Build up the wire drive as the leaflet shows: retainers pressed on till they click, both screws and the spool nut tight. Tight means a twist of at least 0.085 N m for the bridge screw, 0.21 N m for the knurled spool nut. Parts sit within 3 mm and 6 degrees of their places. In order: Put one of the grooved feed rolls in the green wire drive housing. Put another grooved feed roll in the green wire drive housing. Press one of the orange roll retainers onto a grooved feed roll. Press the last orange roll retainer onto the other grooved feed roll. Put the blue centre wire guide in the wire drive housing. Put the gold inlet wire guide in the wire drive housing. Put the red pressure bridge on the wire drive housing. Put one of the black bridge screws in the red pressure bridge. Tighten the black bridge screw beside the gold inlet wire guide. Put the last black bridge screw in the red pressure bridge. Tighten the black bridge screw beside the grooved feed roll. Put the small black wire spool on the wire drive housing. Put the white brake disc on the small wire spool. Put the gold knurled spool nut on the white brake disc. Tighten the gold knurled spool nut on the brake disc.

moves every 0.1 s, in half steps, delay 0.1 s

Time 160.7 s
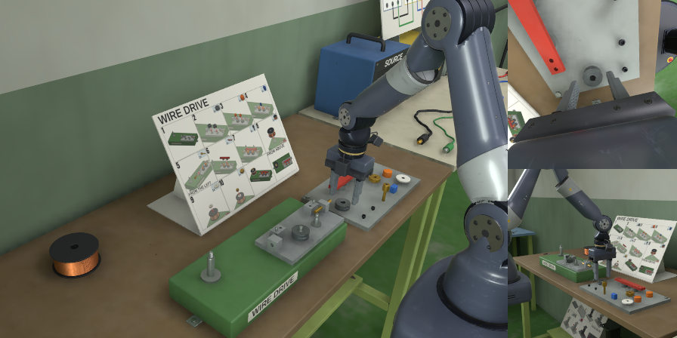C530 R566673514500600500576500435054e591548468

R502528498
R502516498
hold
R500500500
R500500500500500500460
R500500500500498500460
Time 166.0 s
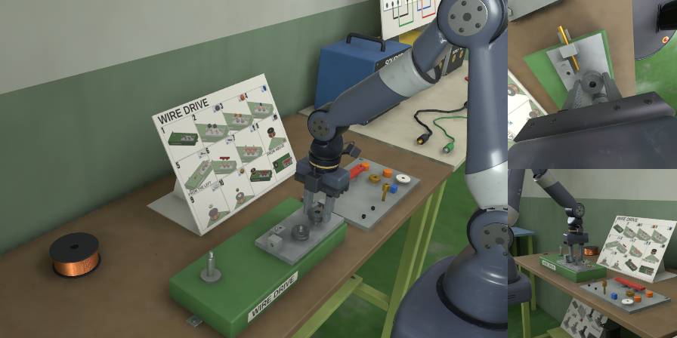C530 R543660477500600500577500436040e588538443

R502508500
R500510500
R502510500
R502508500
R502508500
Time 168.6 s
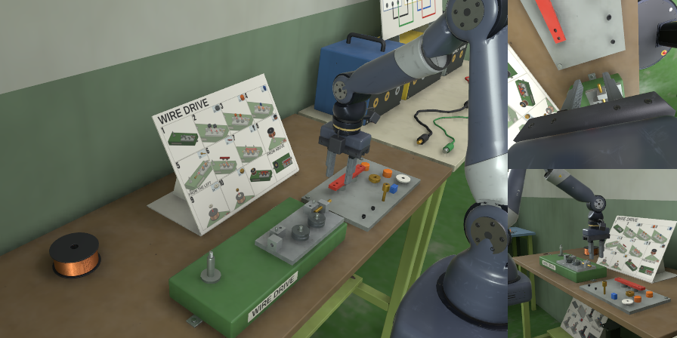C530 R562652511500600500577500436041e596539455

R552512593
R552514593
R552516591
R552518589
R552520589
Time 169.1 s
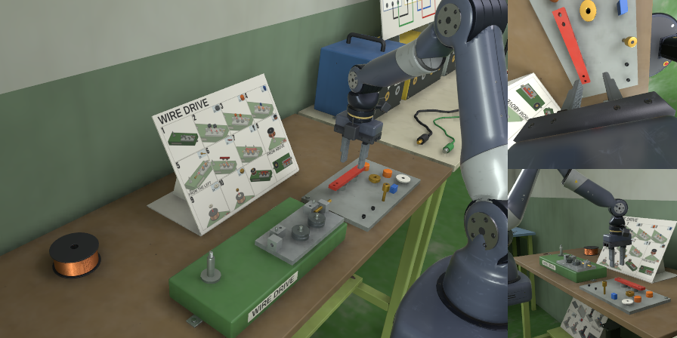C530 R575656536500600500577500436041e598548472

R550522588
R548526586
R549534584
R547540582
R537538565
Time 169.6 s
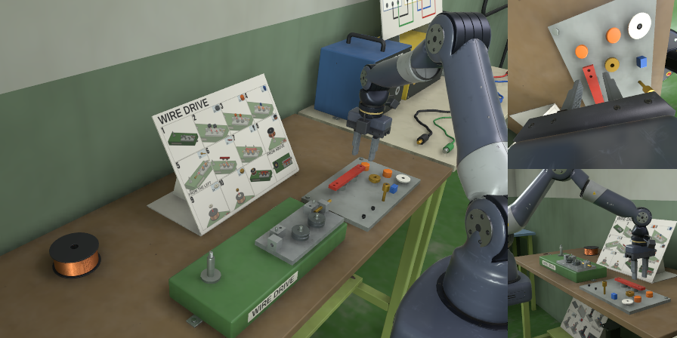C530 R588665560500600499577500436041e603562489

R526532539
R514520520
hold
R500500500
hold
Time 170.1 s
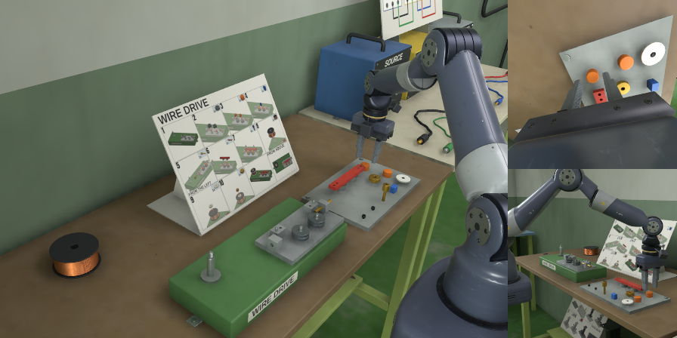C530 R592669566500600500577500436041e604568494

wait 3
R500498496
hold
hold
R500498498
hold
R500500498
R500514498
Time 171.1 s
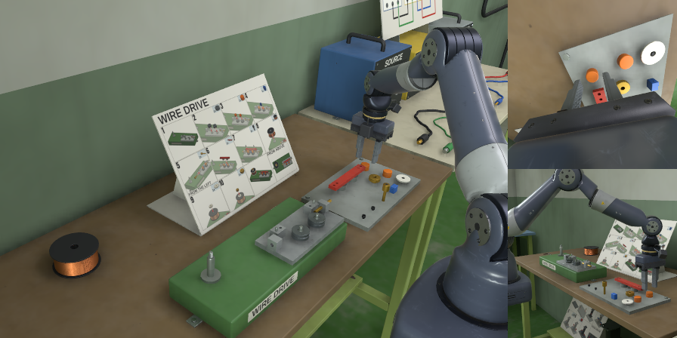C530 R592669566500600500577500436041e604568494

R500530498
R500534500
R500528500
R500516498
hold
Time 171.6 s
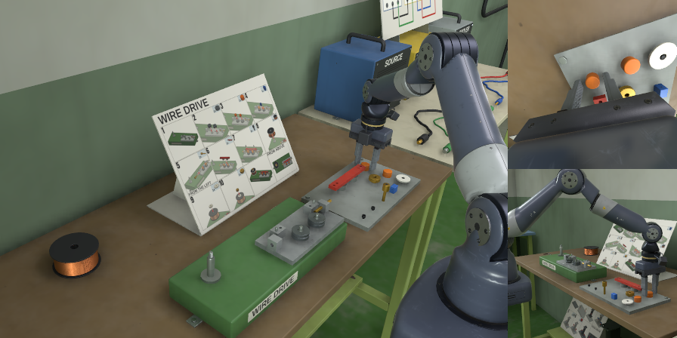C530 R592677566500600500577500436041e603571496

hold
R500498500502500500460
hold
R500498498500500500500
hold
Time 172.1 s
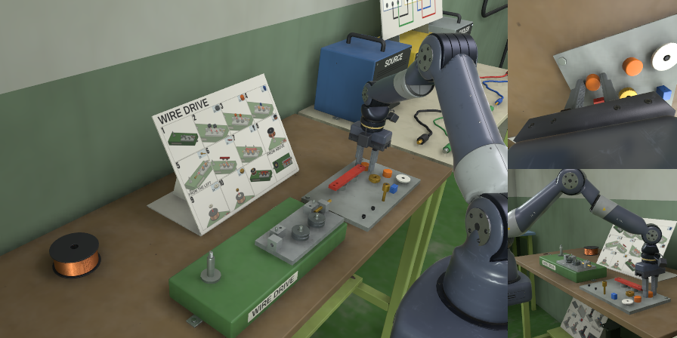C530 R592677566500600501577500436026e603571496

hold
R502498498
hold
hold
R500498498
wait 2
R500484498
R502470498
R502460498
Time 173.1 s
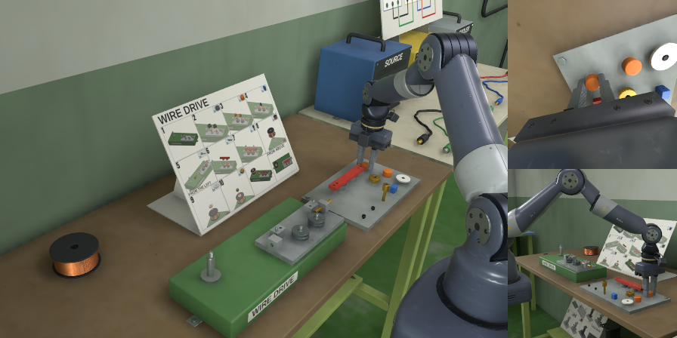C530 R592675566500600500577500436025e604570495

R499456494
R483450472
R466450444
R454454424
R449464416
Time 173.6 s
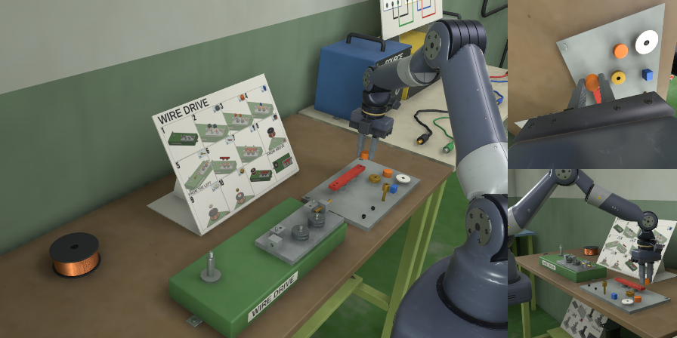C530 R587663558500600501577501436025e601558485

R446470409
R446474409
R446478407
R446482407
R446484407
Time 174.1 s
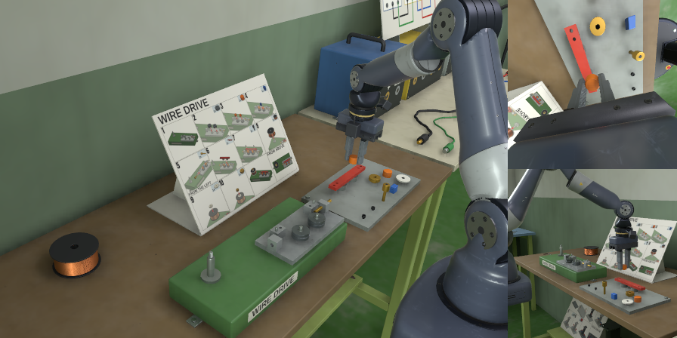C530 R573656533500600501577500436025e597546468

R444486407
R446488409
R446490407
R446492405
R446494407
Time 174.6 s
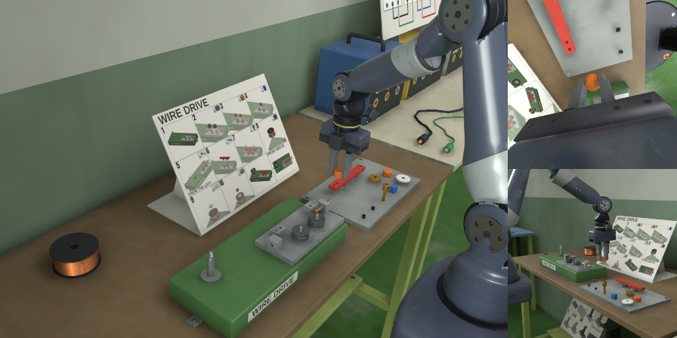C530 R558653508500600501577500436025e594539452

R444496405
R445498403
R446500405
R446502407
R448504409
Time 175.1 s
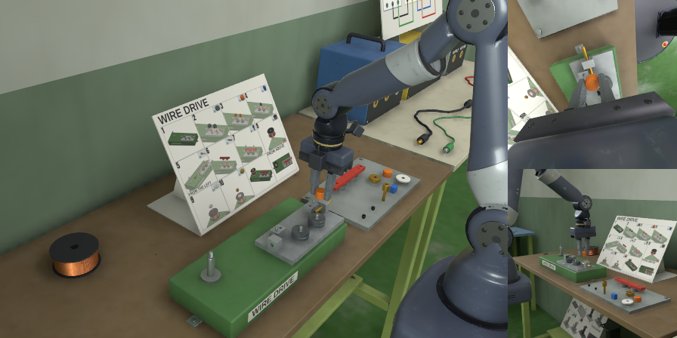C530 R543652482501600501577500436025e591536441

R452506414
R463510435
R476512461
R490508485
hold
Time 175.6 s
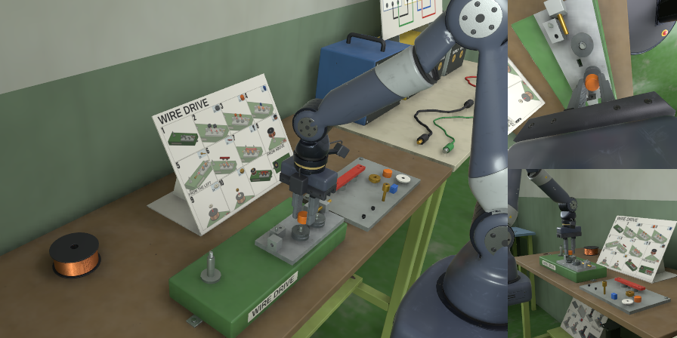C530 R533655464500600501577500436025e587537437

R500500500
hold
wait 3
R504500502
hold
hold
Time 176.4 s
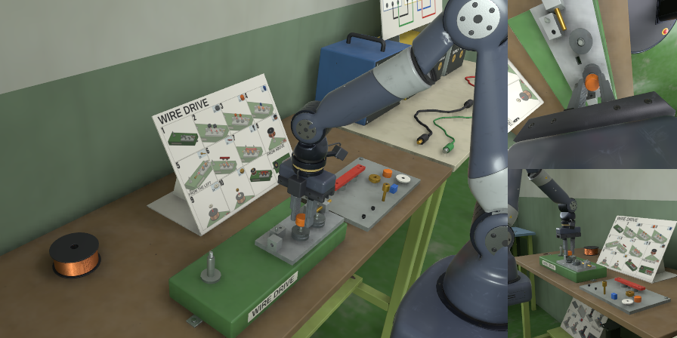C530 R533655465500600501577500436025e587537437

hold
R502502500
R500506500
R500510500
R500510500
R502510500
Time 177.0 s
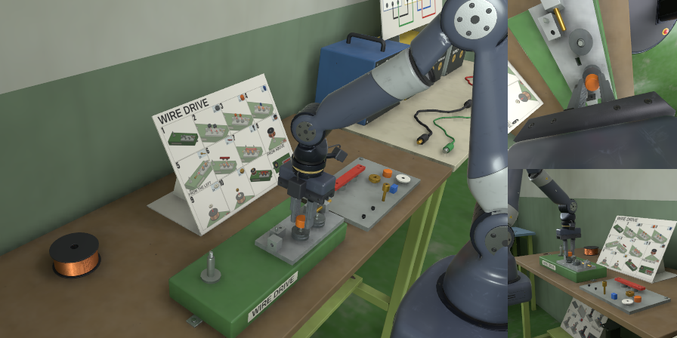C530 R533657465500600500577500436025e585537437

R502510500
R502510500
R502510500
R502510500
R502512500
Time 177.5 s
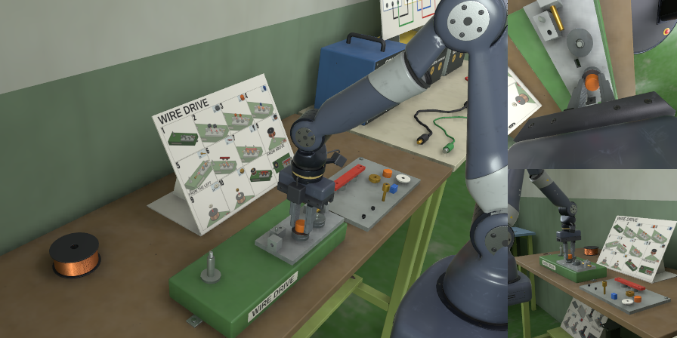C530 R533659465500600501577500436025e584538438

R502514500
hold
R500514500
hold
R500512500
R500508500
R500504500
R500500500
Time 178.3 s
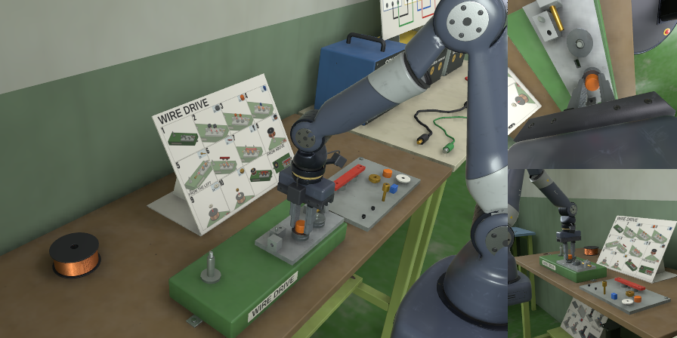C530 R533659465500600501577500436025e584538438

hold
hold
R500498500500500500515
R500498500500500500510
hold
R502500500
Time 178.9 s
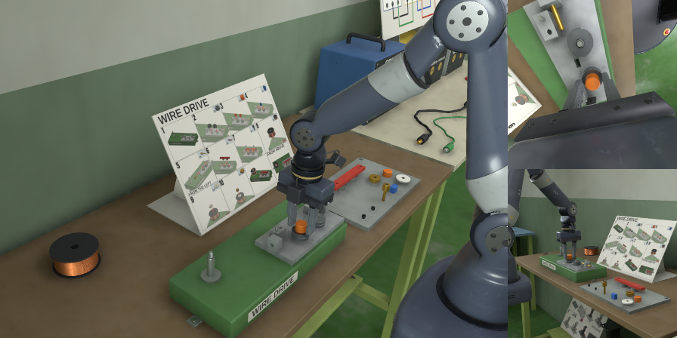C530 R533659465500600501577500436035e584538438

R502494500
R502482500
R514474518500506502500
R539474547500514502500
R558480569498522500505
